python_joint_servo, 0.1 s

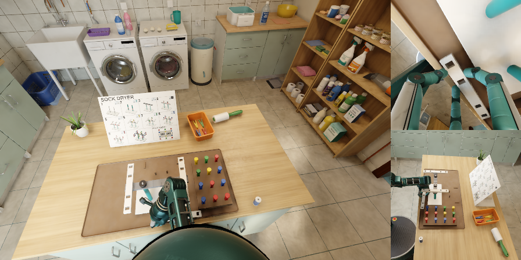R joints -19 1 93 39 -108 76, 313 153 887, -3 -1 -100, 66 -75 -1, 37, tips 0 -26 152, 23 14 153, -23 14 152. Torso joints 843. Base. Head 5 49. Camera 106 6 1735, 66 5 -75, 8 -100 0
arm.servo_j([-0.339, 0.014, 1.614, 0.681, -1.877, 1.331])
arm.gripper.move(0.037)
arm.move_thumb(0.000, -0.026, 0.152)
arm.move_index(0.023, 0.014, 0.153)
arm.move_middle(-0.023, 0.014, 0.152)
torso.move(0.843)
base.move(0.000, 0.000, 0.000)
head.move(0.080, 0.853)

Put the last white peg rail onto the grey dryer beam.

arm.servo_j([-0.340, 0.006, 1.651, 0.682, -1.890, 1.344])
arm.gripper.move(0.021)
arm.move_thumb(0.000, -0.023, 0.151)
arm.move_index(0.018, 0.010, 0.150)
arm.move_middle(-0.019, 0.011, 0.150)
base.move(0.000, 0.000, -0.001)
